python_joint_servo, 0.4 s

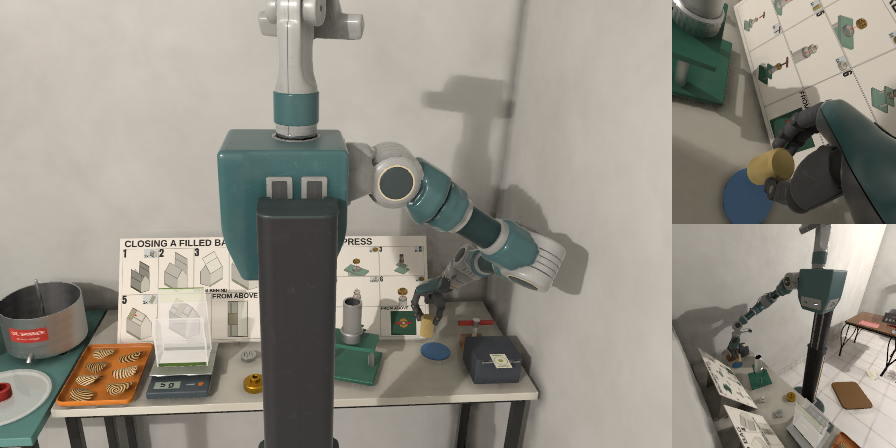R joints -1 59 -23 84 93 -41 -62, 424 -357 878, 1 -2 -100, 68 73 -1, 30, tips 15 23 124, 24 67 125, 6 68 125, -10 41 57, -22 41 51. Torso joints 898. Base. Camera -869 -4 1688, 92 -7 -38, -7 -100 2
arm.servo_j([-0.022, 1.036, -0.409, 1.469, 1.620, -0.716, -1.076])
arm.gripper.move(0.030)
arm.move_thumb(0.015, 0.023, 0.124)
arm.move_index(0.024, 0.067, 0.125)
arm.move_middle(0.006, 0.068, 0.125)
arm.move_ring(-0.010, 0.041, 0.057)
arm.move_little(-0.022, 0.041, 0.051)
torso.move(0.898)
base.move(0.000, 0.000, 0.000)

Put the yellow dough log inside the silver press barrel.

arm.servo_j([0.018, 1.150, -0.432, 1.780, 1.568, -0.856, -0.961])
arm.gripper.move(0.015)
arm.move_thumb(0.016, 0.035, 0.122)
arm.move_index(0.023, 0.060, 0.124)
arm.move_middle(0.006, 0.064, 0.124)
arm.move_ring(-0.010, 0.044, 0.056)
arm.move_little(-0.021, 0.042, 0.051)
